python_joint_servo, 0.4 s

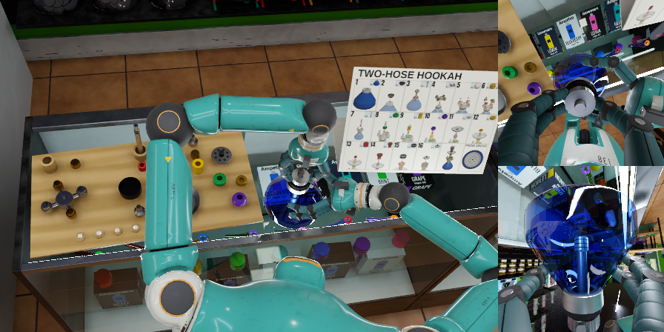R joints 62 55 -52 117 102 -36 -118, 408 32 84, 8 90 -42, -100 8 -2, 95, tips 0 -54 146, 12 65 147, -12 51 147. L joints 116 47 -81 99 -66 88 -15, 407 42 155, 1 0 -100, -1 -100 0, 35, tips 0 26 146, 12 -25 147, -12 -26 146. Torso joints 487. Base. Camera -257 95 1190, 54 6 -84, 22 -97 7
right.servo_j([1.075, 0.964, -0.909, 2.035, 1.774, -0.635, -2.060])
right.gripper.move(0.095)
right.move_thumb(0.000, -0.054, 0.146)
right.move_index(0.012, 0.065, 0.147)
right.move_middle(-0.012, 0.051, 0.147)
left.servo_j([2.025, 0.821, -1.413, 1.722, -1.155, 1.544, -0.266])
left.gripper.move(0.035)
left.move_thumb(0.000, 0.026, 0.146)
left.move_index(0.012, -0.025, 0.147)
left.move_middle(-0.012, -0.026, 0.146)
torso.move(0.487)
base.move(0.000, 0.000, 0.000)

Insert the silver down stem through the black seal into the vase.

right.servo_j([1.076, 0.962, -0.913, 2.035, 1.768, -0.637, -2.060])
right.gripper.move(0.081)
right.move_thumb(0.000, -0.034, 0.146)
right.move_index(0.012, 0.049, 0.150)
right.move_middle(-0.012, 0.035, 0.147)
left.servo_j([1.953, 0.811, -1.307, 1.726, -1.203, 1.617, -1.110])
left.gripper.move(0.020)
left.move_thumb(0.000, 0.013, 0.142)
left.move_index(0.012, -0.014, 0.144)
left.move_middle(-0.012, -0.015, 0.144)
torso.move(0.486)
